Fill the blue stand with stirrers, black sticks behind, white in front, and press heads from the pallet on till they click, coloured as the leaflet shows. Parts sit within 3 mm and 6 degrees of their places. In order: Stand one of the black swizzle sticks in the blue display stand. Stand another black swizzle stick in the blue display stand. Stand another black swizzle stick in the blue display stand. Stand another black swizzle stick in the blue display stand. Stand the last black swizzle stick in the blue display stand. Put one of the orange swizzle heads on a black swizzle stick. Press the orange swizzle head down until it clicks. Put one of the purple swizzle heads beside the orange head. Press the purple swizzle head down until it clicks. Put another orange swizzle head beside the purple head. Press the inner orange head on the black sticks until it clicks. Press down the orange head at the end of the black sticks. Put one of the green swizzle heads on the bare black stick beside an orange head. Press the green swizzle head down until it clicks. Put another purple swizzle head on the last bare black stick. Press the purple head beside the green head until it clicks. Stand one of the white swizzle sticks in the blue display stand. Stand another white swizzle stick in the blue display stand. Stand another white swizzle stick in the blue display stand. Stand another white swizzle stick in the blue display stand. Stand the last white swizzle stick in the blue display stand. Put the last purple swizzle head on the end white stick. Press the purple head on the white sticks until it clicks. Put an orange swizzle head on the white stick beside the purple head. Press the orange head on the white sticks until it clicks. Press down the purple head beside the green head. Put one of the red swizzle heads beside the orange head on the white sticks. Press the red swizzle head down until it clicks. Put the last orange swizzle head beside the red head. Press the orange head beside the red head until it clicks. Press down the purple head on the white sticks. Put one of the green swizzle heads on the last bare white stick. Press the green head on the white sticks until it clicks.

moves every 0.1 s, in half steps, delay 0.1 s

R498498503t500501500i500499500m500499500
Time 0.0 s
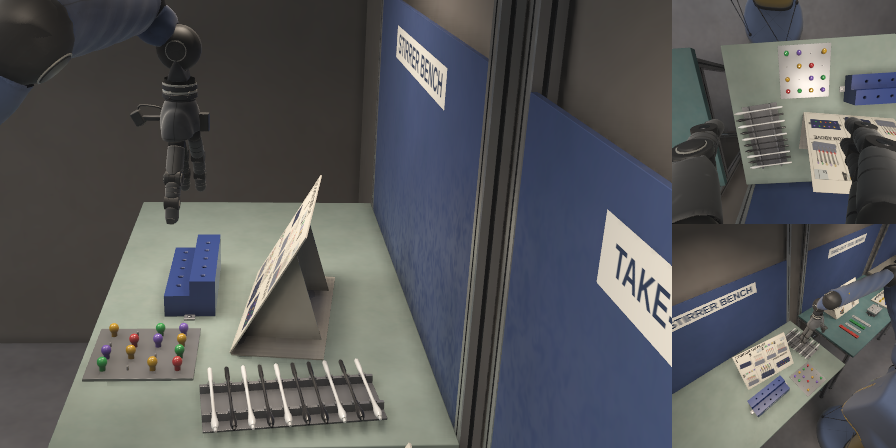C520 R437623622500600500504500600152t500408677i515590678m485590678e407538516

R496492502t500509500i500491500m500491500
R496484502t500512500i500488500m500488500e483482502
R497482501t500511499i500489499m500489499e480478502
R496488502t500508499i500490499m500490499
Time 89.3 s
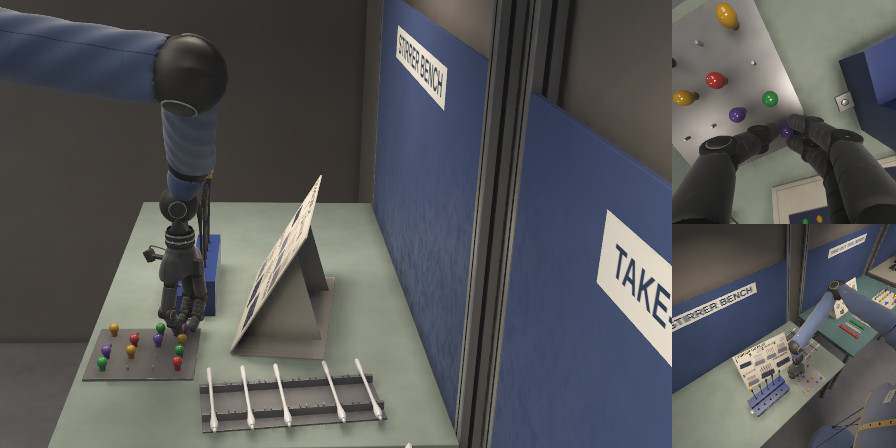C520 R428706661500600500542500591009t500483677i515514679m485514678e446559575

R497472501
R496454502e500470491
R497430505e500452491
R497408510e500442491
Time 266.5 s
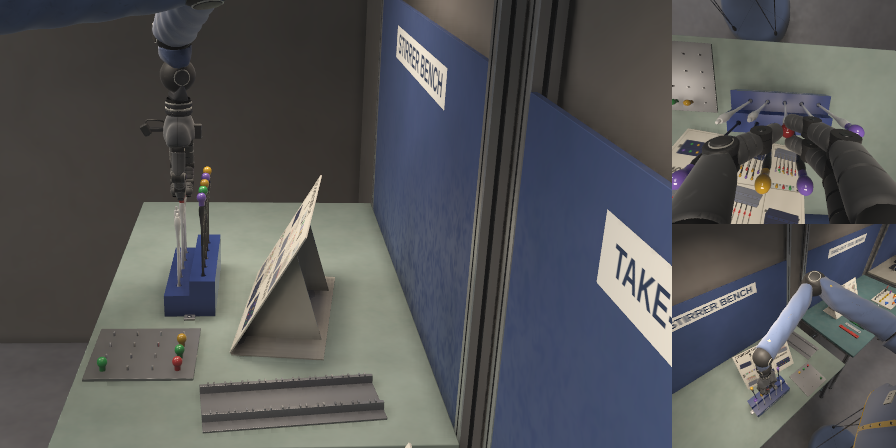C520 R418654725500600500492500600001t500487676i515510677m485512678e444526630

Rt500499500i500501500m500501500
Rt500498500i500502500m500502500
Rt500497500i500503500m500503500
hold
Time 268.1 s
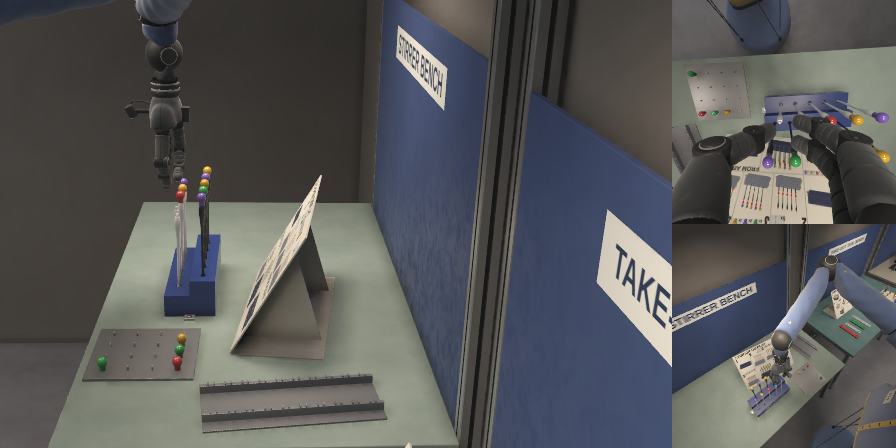C520 R416640696501600501508499600020t500478676i515520677m485521678e445515598

R517570390497520501500e506552393
R520582396499520502500e501564397
R524588405500520500500e498566402
R526596414498518499500e497570417
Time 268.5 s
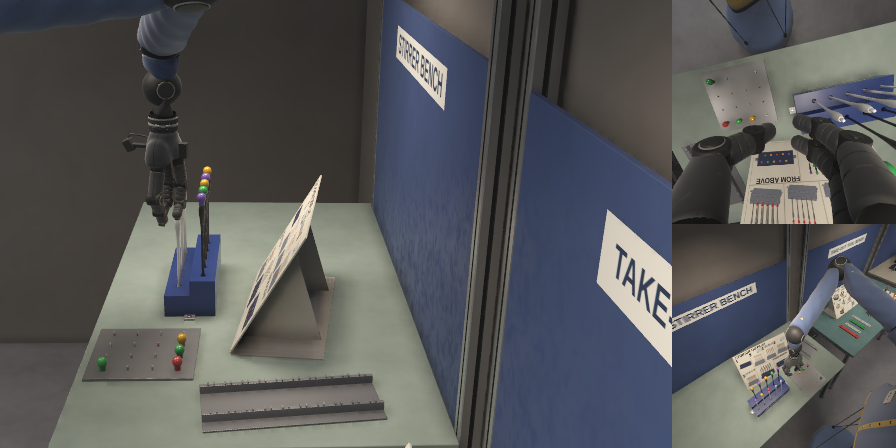C520 R420656673499600500523500597020t500478676i515520677m485521678e445527577

R528600419498518499500e494574423
R527606428498518499500e492576429
R528606435501518498500e490572441
R521606447501516498500e493570457
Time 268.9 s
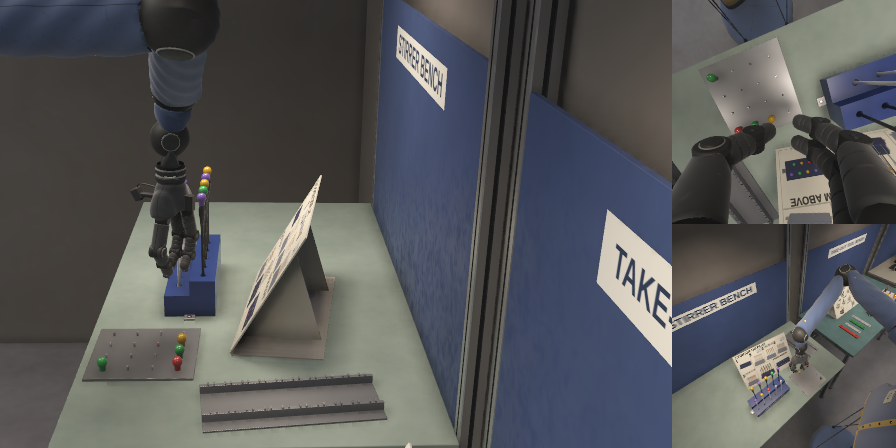C520 R426678656499600500536501593020t500478676i515520677m485521678e444542564

R515596462501512498500
R506580478i500501501
R500558491
R498530499
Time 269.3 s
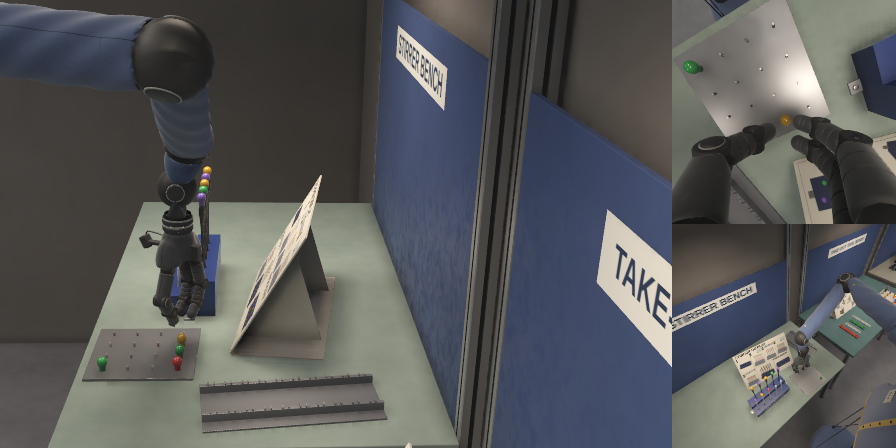C520 R429698649499600500542500591021t500478676i515521678m485521678e443554560

Re500502500
hold
hold
hold
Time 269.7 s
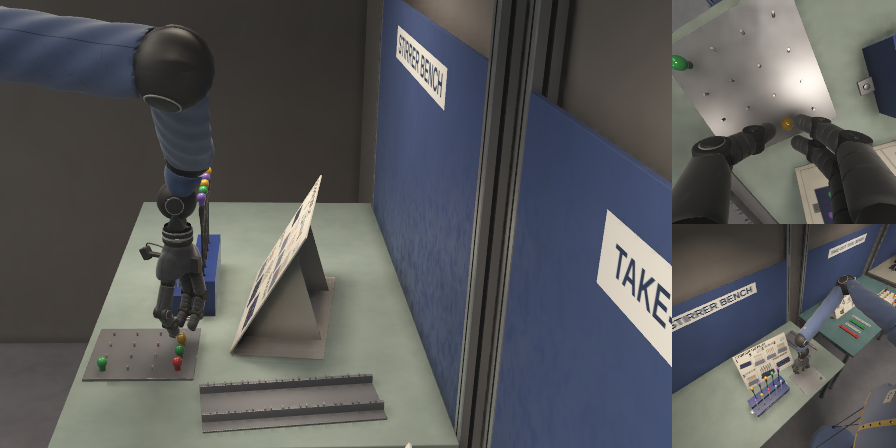C520 R429700649500600500542500591021t500478676i515521678m485521678e443554561

hold
R499498502
hold
R498496503
hold
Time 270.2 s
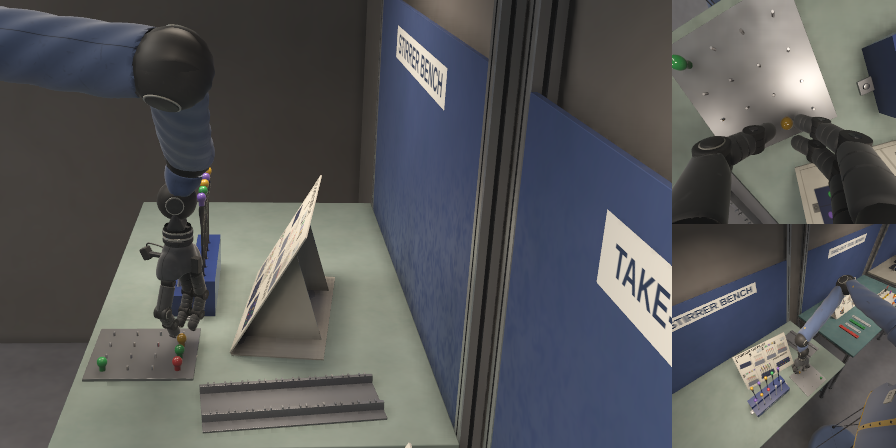C520 R429700649500600500542500591021t500478676i515521678m485521678e443554561

hold
hold
R497512501
R497524501
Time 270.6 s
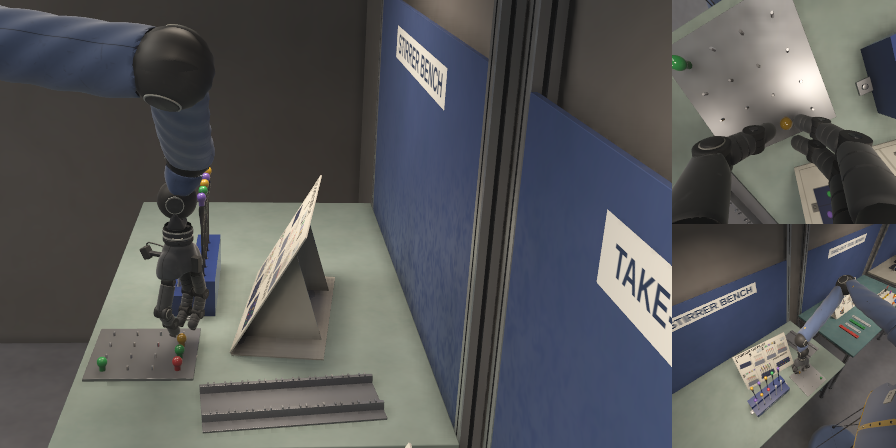C520 R429701649500600500542500591021t500478676i515521678m485521678e443554561

R497528501
R499520502
R497514501
R497506501t500503501i500495500m500496500
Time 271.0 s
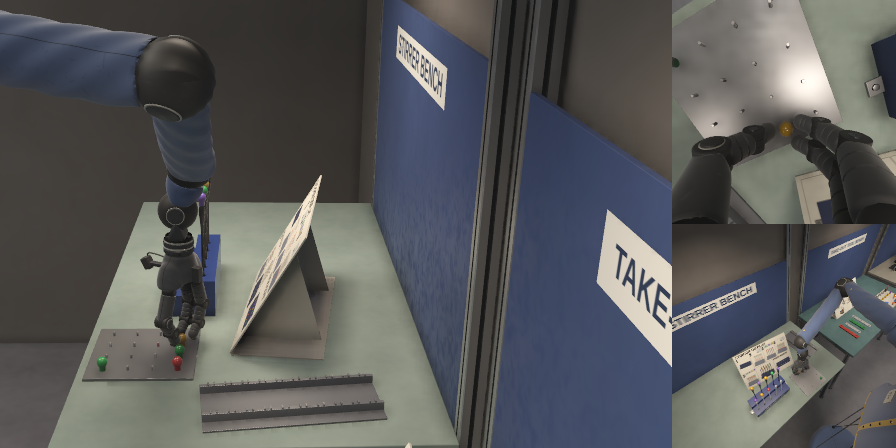C520 R429706649500600500542500591021t500478676i515521678m485521678e444558562

Rt500504501i500494500m500495500
Rt500504500i500494499m500495500
Rt500506500i500494500m500495500
Rt500506500i500495500m500495500
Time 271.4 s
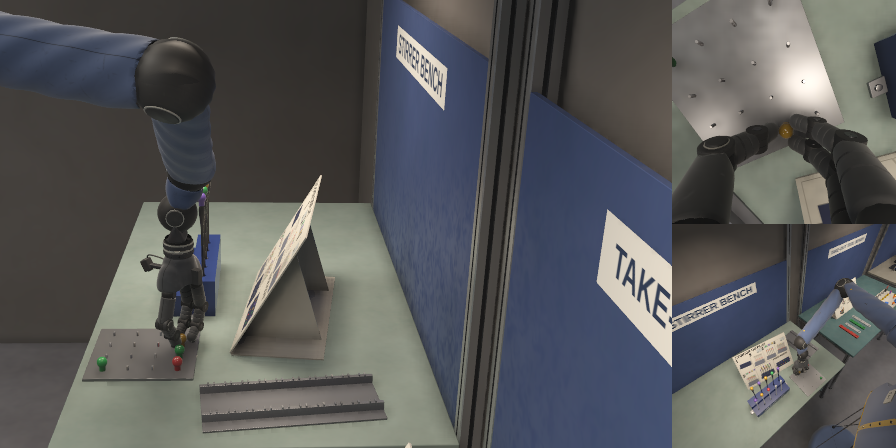C520 R429706649500600500542500591010t500483677i515515678m485515678e443558562

Rt500501500i500499500m500495500
Rt500502498i500498498m500498499
Rt500503498
Rt500504498
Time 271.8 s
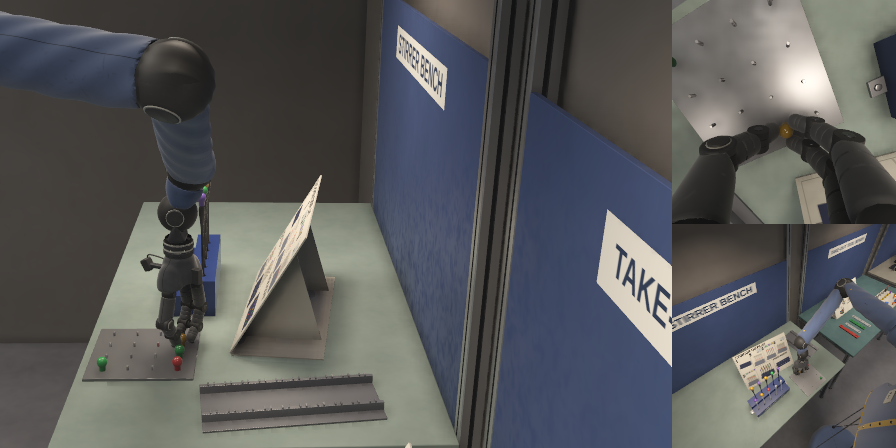C520 R430706649500600500542500591009t500483677i515514678m485514678e443558562

R497496501i500498500
R497488501
R497470501
R498450503e499470495
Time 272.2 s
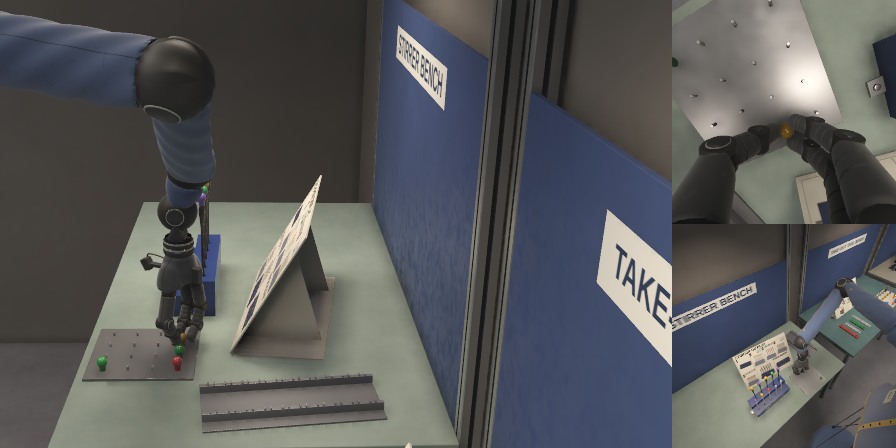C520 R430704649500600500542500591006t500485676i515514678m485514678e443557561

R494426510498498499500m500498499e502454497
R492404523498492499500t500501500e503442506
R483388541500486500500e504434521
R476388558499480502500t500502501i500496500m500497501e508432539
